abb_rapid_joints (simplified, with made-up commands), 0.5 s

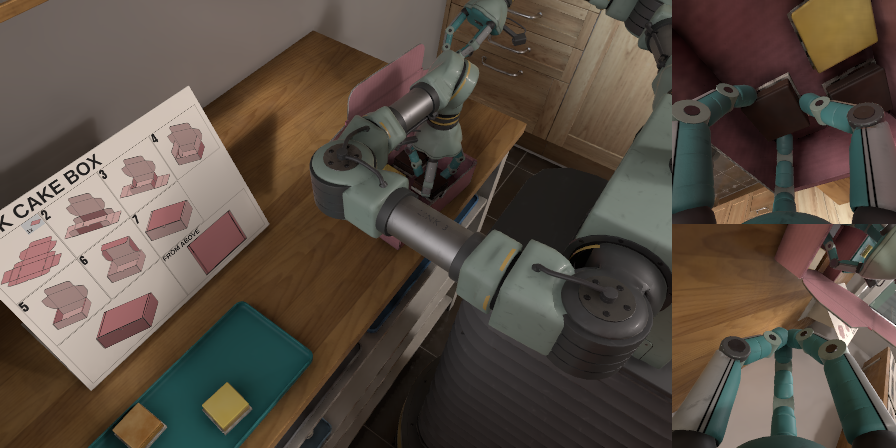R joints 78 70 -71 86 -71 88 85, 502 -321 1013, 14 80 -58, 10 58 81, 0, tips 0 -3 146, 2 7 147, -8 4 146. L joints 86 1 -87 100 -131 115 54, 399 -88 904, 0 0 -100, 99 -11 0, 47, tips 0 25 146, 33 -18 146, -29 -15 147. Torso joints 323. Base. Camera 103 619 1686, 37 -50 -78, -79 -61 1
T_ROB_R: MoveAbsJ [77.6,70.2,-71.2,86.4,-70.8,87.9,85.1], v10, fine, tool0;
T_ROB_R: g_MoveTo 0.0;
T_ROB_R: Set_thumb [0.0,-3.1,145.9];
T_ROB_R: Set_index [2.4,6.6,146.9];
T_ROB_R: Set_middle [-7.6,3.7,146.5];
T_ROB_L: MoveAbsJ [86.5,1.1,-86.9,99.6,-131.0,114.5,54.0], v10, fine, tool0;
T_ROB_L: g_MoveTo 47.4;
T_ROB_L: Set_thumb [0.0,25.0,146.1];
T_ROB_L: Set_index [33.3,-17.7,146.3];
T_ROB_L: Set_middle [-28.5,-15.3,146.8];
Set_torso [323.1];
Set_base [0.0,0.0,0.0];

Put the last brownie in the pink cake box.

T_ROB_R: g_MoveTo 33.4;
T_ROB_R: Set_thumb [0.0,19.8,129.9];
T_ROB_R: Set_index [-25.2,-14.9,120.1];
T_ROB_R: Set_middle [21.7,-12.3,121.8];
T_ROB_L: MoveAbsJ [85.2,1.0,-87.8,99.3,-131.9,113.4,54.4], v30, fine, tool0;
T_ROB_L: g_MoveTo 32.7;
T_ROB_L: Set_thumb [0.0,23.5,144.7];
T_ROB_L: Set_index [23.2,-15.7,145.3];
T_ROB_L: Set_middle [-17.7,-13.5,144.3];
Set_base [-0.1,0.0,0.0];
